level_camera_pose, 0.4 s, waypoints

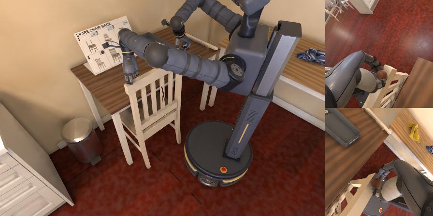R 96 668 1076, -14 98 -16, 66 21 72, 23, tips 15 27 123, 23 65 125, 6 66 125, -10 42 56, -22 42 51. L -192 667 825, -5 98 20, -18 -21 96, 23, tips 15 -28 124, 24 -65 125, 5 -66 125, -10 -43 56, -22 -42 51. Base. Camera 1641, -2 74 67, 100 2 0
R524667519486598484566521572023t500500500i500500500m500500500r500500500l500500500 L452667456495598520482479596023t500500500i500500500m500500500r500500500l500500500 B500500500

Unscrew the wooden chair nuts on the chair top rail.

R524667519486598485567520572008t500514497i500496499m500494498r500499500 L452667456496598520483479596008t502485495i499507498m501507497l501500500
